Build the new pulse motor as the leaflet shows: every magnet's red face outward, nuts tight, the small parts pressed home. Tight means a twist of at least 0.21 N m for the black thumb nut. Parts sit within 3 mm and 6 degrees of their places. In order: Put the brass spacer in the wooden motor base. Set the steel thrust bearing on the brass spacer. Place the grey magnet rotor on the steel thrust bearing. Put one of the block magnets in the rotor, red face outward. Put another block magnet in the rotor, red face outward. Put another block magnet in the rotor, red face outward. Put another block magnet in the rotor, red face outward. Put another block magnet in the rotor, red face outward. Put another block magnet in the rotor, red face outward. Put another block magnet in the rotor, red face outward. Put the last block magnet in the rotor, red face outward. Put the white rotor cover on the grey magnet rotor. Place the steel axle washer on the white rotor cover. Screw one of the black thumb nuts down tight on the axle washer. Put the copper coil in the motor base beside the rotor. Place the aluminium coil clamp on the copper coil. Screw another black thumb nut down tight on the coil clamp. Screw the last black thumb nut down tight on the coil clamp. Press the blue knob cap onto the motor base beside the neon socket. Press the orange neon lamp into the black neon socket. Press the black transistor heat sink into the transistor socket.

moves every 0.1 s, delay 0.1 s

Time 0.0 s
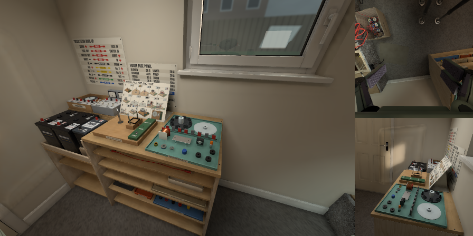C529 R587569254500600500411500546120e564547176 E528529

hold
B501501500
B502505502
B505510503
B507516505
B509521506
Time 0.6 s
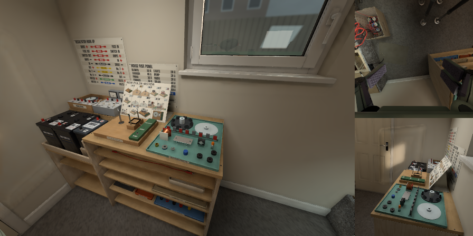C529 R587569254500600500411500546120e564547176 E528529

B511525507
B514528508
B515532510
B516535511
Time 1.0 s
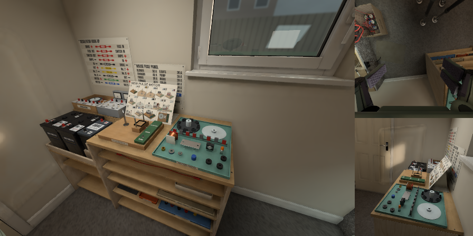C529 R587569254500600500411500546120e564547176 E528529

B518538511
B519541512
B519541513
B520543513
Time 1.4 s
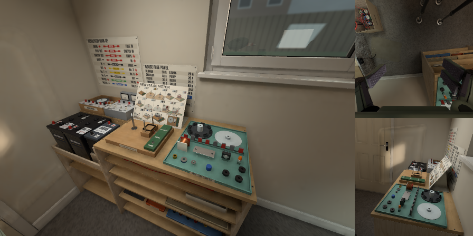C529 R587569254500600500411500546120e564547176 E528529

B519542512
B519543512
B519541512
B518539512
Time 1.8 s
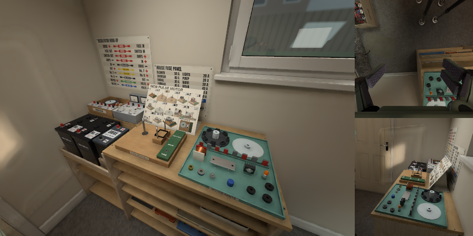C529 R587569254500600500411500546120e564547176 E528529

B517536512
B516535511
B514531509
B513528508
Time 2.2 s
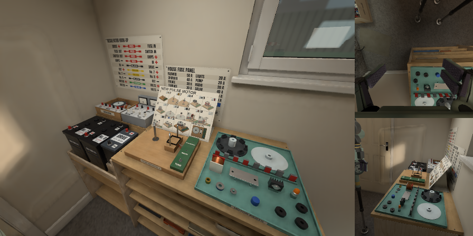C529 R587569254500600500411500546120e564547176 E528529

B511523507
B509518505
B506514504
B504509503
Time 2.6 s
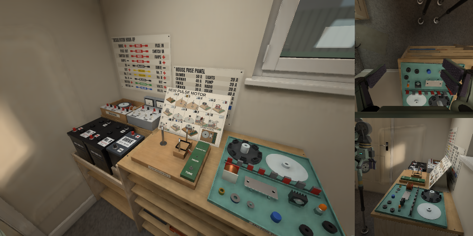C529 R587569254500600500411500546120e564547176 E528529

hold
hold
hold
hold
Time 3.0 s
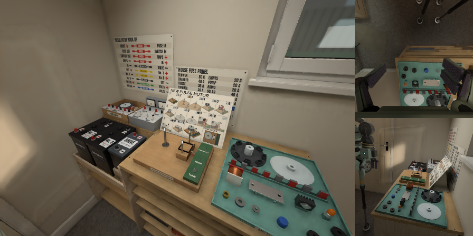C529 R587569254500600500411500546120e564547176 E528529

hold
hold
E499501
E483512
E455533
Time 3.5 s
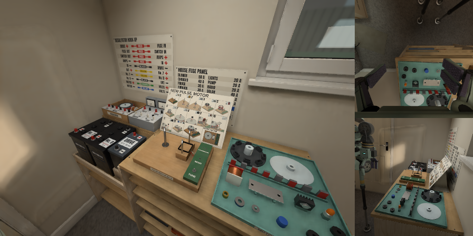C529 R587569254500600500411500546120e564547176 E528529

E423556
E402571
E401572
E421558
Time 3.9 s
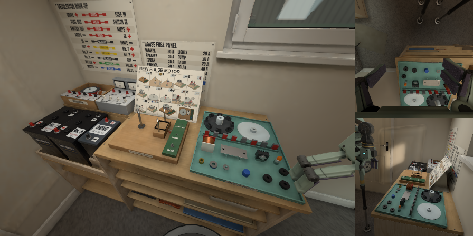C540 R575564277500600500402500521120e574542196 E513540

hold
hold
hold
hold
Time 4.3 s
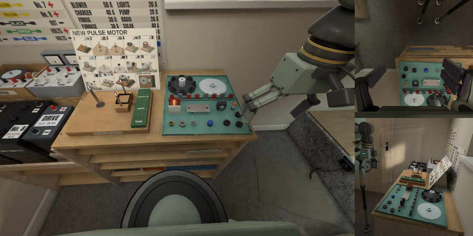C552 R559559298500600500400500495120e579537219 E497551

hold
hold
hold
R495503503500500500460
R488508507500500500460
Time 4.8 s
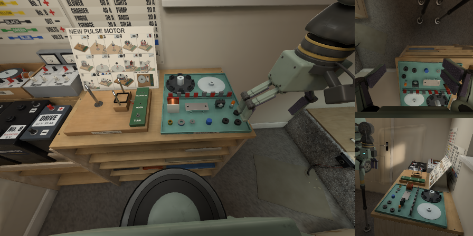C552 R558559298500600500400500494120e579537220 E497552

R477515512500500500460
R467520515500500500460e506501520
R461523518500500500460e505498525
R457525520500500500460e505497532
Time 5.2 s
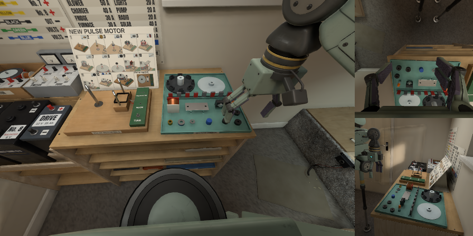C552 R547566304500600500400500494094e580537225 E497552

R454526521500500501460e504497537
R453527522501500501460e505502545
R455528522501500501464e504506550
R457528522e498501549
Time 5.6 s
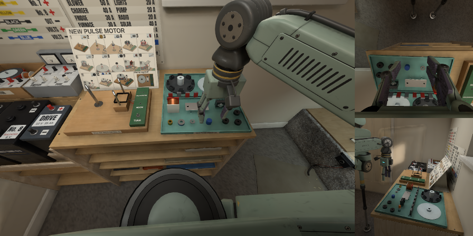C552 R527577313501600500400501494058e582535242 E497552

R456529522e496505553
R456528520e493509556
R458527520e491515557
R461525519e489518554
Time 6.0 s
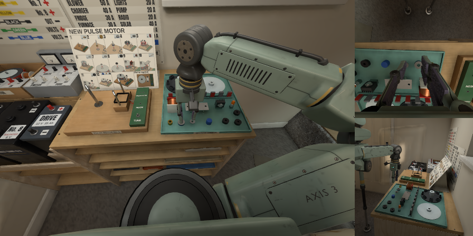C552 R508590322501600499400501494035e580537265 E497552

R468520516e487511542
R476514513
R484509510
R489506507
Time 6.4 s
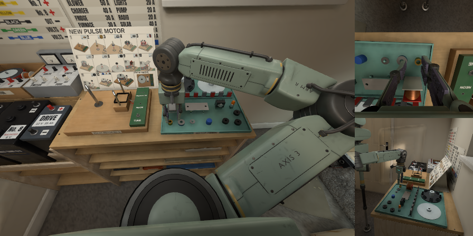C552 R495598328500600500400500494035e575541284 E497552

R493504504
R496502502
R498501501500500500500
R499500500
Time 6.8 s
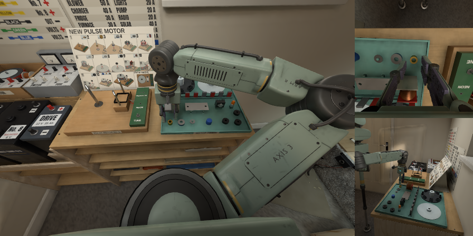C552 R493600330500600500400500494035e573542288 E497552

hold
hold
hold
R500506500500498500500
R501513499500497500500
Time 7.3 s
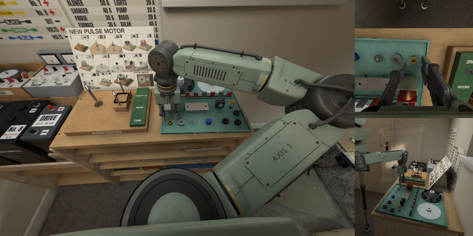C552 R493600330500600500400500494035e573542288 E497552

R501517499500497500500
R500516499
R500510499
R500503500
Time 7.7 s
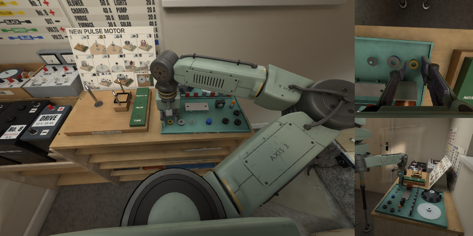C552 R493606329500600500400500491035e574545289 E497552

hold
R500499500500500500474
R500500500
hold
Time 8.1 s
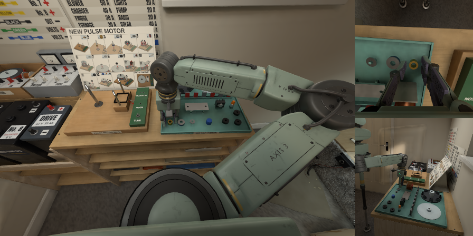C552 R493607330500600500400500491034e574545289 E497552

hold
hold
hold
hold
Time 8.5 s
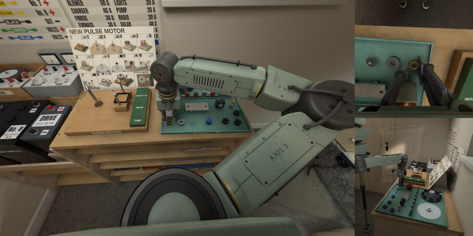C552 R493607330500600500400500491020e574545289 E497552

hold
hold
hold
R499493500
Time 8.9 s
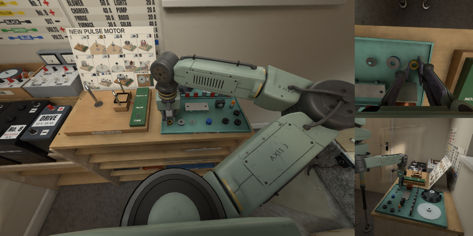C552 R493607330500600500400500491019e574545289 E497552

R498484500e497490498
R491472503e491483503
R481463507e484491518
R466461511e473494534
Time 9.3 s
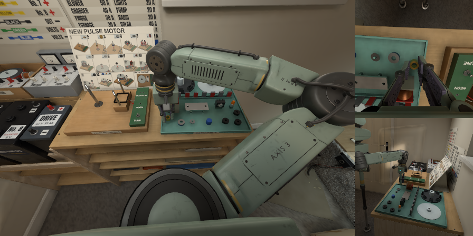C552 R490597331500600500400500491019e572541289 E497552

R453465514
R447467514e454484539
R447468512e453492538
R446468513
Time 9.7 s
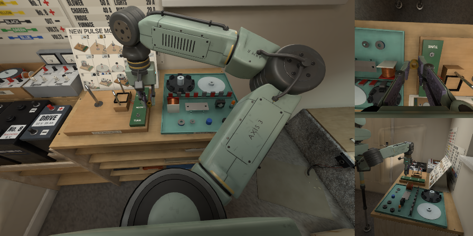C552 R470582336501600499400500491019e557536305 E497552

R444470514
R442475516e442489525
R441482518e440501526
R441489520
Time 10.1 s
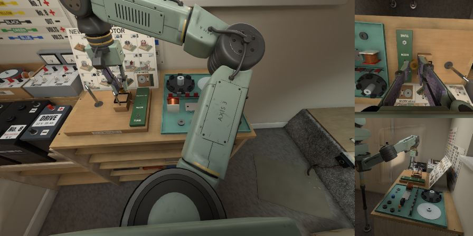C552 R445569343501600499400500491019e532532318 E497552

R443495519
R444498517
R447501515e446502504
R456503512e455501500
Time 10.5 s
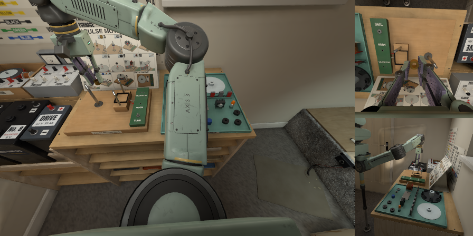C552 R420567350501600499400500491019e505533325 E497552

R469503508
R481504506
R488505504
R493505503
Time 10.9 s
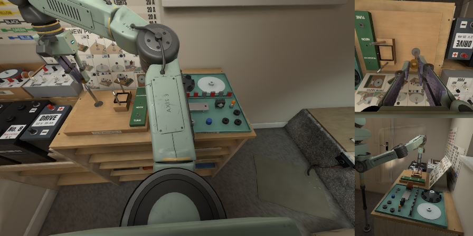C552 R407568353500600500400500491019e489534325 E497552

R496503502
hold
hold
hold
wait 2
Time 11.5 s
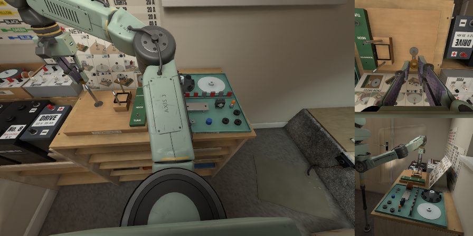C552 R406569354500600500400500491019e487535325 E497552

R501506498
R501512496
R501516497
R501516499
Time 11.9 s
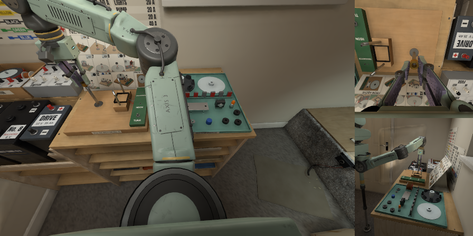C552 R406573353500600500400500491019e488536326 E497552

R501513500
R500509501e502501501
R499507501
hold
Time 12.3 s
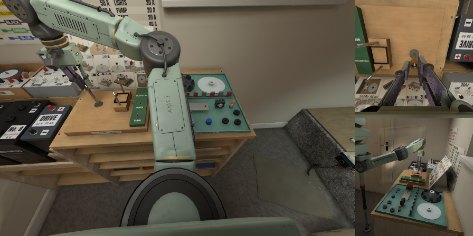C552 R406576353500600500400500491019e490538327 E497552

hold
R499503501
R499500502
hold
hold
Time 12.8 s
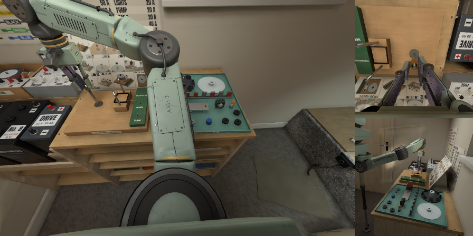C552 R406576353500600500400500491019e490537327 E497552

R499502500
R498505500
R499505500
hold
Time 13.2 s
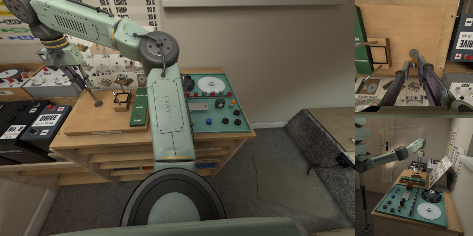C552 R406577353500600500400500491019e489538327 E497552

hold
hold
R500505499
R500512499
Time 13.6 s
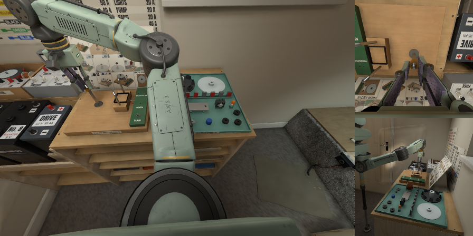C552 R406578353500600500400500491019e490538327 E497552

R500520500
R500526501
R501527501e506510504
R501527501e506510504
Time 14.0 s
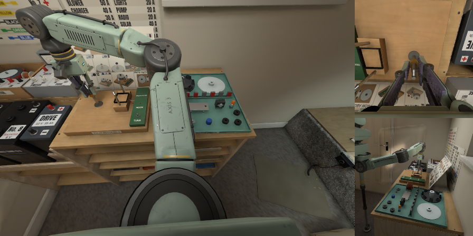C552 R406587353500600500400500491019e491542329 E497552

R501525499e505510504
R500522498e504508503
R499515499
R499508500
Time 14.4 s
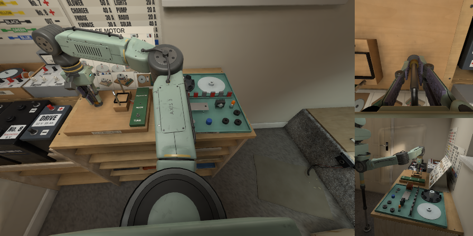C552 R406598353500600500400500491019e493546330 E497552

R499503500
R499501500500500500514
R499501500500500500513
hold
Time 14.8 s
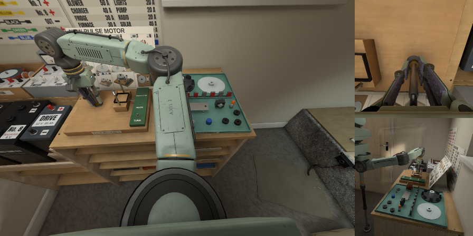C552 R406599353500600500400500491023e493547331 E497552

hold
hold
hold
R501492500
R500482500
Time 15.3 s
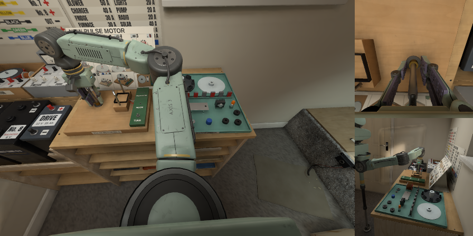C552 R406599353500600500400500491032e493547331 E497552

R499466500
R498453500e492478491
R499444499e490474488
R502441499500500500514e490474488
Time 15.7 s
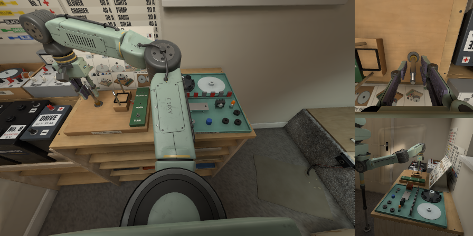C552 R405586353500600500400500491032e491541329 E497552

R510455499500501500500e500480491
R519475497500504500500e514487495
R534495494500507500500e536494499
R548505490500509500500e553496500
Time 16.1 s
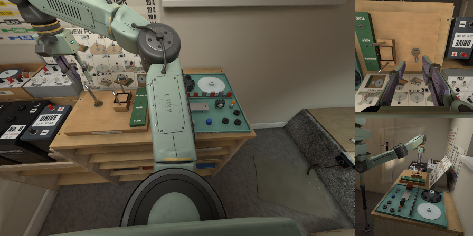C552 R409566352500600500400500493043e491533325 E497552

R558507487500511500500e562497496
R563506486499512499500e564498490
R563507485499512499500e563501486
R564510484499512500500e564504481
